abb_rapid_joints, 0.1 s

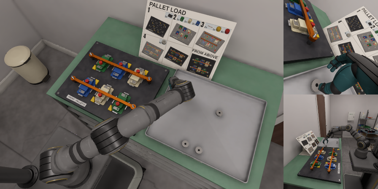R joints 50 50 27 68 16 51 -75, 569 -214 75, 0 0 -100, 85 53 0, 40, tips 13 13 104, 20 66 105, 6 65 105. Torso joints 541. Base. Camera 162 -325 869, 36 26 -90, 47 -88 -7
MoveAbsJ [49.6,50.5,27.5,67.7,16.5,50.6,-75.4], vmax, fine, tool0;
g_MoveTo 39.8;
Set_thumb [12.9,13.1,104.5];
Set_index [19.6,65.7,105.0];
Set_middle [5.8,65.5,105.1];
Set_torso [541.3];
Set_base [0.0,0.0,0.0];

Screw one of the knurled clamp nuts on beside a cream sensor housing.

MoveAbsJ [50.3,53.0,26.9,67.4,16.7,48.1,-76.3], vmax, fine, tool0;
g_MoveTo 40.1;
Set_thumb [13.2,13.2,104.4];
Set_index [19.5,65.0,105.0];
Set_middle [5.8,65.5,105.0];
Set_base [0.0,0.1,0.0];
